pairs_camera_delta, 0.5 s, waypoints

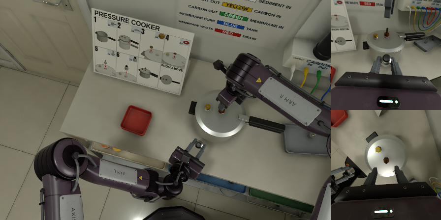R 218 -28 926, -1 35 94, 72 -65 25, 50. L 121 128 951, 52 -54 66, 82 54 -20, 28. Camera 1912, 0 -35 -94

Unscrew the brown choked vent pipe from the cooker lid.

R: position x=+0 y=+25 z=+69 rotation rx=+0.3 ry=-0.1 rz=-0.1 grip=-14 | L: position x=+0 y=+0 z=+0 grip=-8
